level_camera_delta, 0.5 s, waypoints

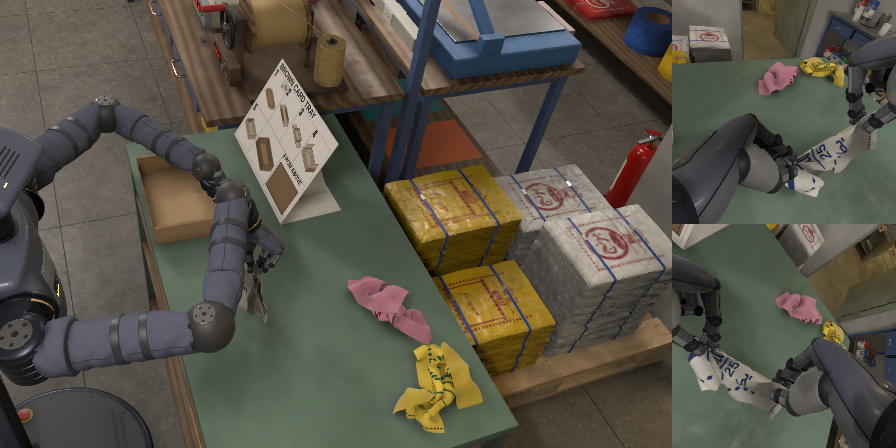R -47 1233 1036, -17 95 -28, 92 26 31, 0, tips 17 34 125, 23 50 126, 7 48 126, -10 43 56, -22 42 51. L -88 1293 1142, 0 69 -72, -97 -17 -17, 0, tips 16 -33 125, 24 -49 125, 5 -48 126, -10 -43 56, -22 -42 51. Base. Camera 2270, 8 72 69, 99 -11 0

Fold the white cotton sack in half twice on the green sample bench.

R519505507501499498500t501527489i498488494m498488493r500500500l501499501 L519505508502499498499t501475490i496510495m499512492r500500500l501501501
